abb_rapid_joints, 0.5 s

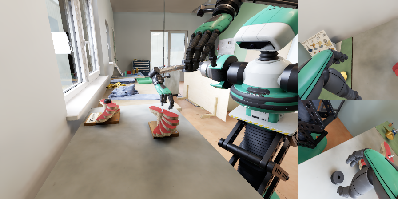R joints 87 105 -78 113 130 -81 -85, 342 -387 61, 0 0 -100, 1 100 0, 62, tips 16 8 125, 24 85 126, 6 86 125, -10 40 66, -22 39 59. L joints 132 20 -80 88 -98 97 -113, 524 -10 332, 0 0 -100, -100 0 0, 96, tips 15 12 123, 21 -106 124, 4 -106 125, -13 -107 122, -28 -104 102. Torso joints 170. Base. Camera 897 276 362, -52 -80 -29, -84 55 -2
T_ROB_R: MoveAbsJ [86.6,105.1,-77.6,113.1,129.9,-81.2,-85.5], vmax, fine, tool0;
T_ROB_R: g_MoveTo 62.4;
T_ROB_R: Set_thumb [15.6,8.0,124.6];
T_ROB_R: Set_index [23.5,85.3,125.7];
T_ROB_R: Set_middle [6.1,85.6,125.4];
T_ROB_R: Set_ring [-9.7,39.9,65.9];
T_ROB_R: Set_little [-21.7,39.1,59.0];
T_ROB_L: MoveAbsJ [132.0,20.0,-79.7,87.9,-97.6,97.3,-113.1], vmax, fine, tool0;
T_ROB_L: g_MoveTo 96.0;
T_ROB_L: Set_thumb [15.1,12.0,123.1];
T_ROB_L: Set_index [21.1,-105.7,124.2];
T_ROB_L: Set_middle [4.0,-106.2,125.3];
T_ROB_L: Set_ring [-12.5,-106.9,121.5];
T_ROB_L: Set_little [-28.1,-104.4,102.2];
Set_torso [170.1];
Set_base [0.0,0.0,0.0];

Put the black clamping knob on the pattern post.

T_ROB_R: MoveAbsJ [84.2,105.4,-80.9,113.0,128.9,-77.2,-89.2], vmax, fine, tool0;
T_ROB_R: g_MoveTo 51.1;
T_ROB_R: Set_thumb [14.9,13.9,124.6];
T_ROB_R: Set_index [23.5,79.2,125.7];
T_ROB_R: Set_middle [6.0,77.7,125.4];
T_ROB_R: Set_ring [-9.8,39.8,65.9];
T_ROB_R: Set_little [-21.4,39.2,58.4];
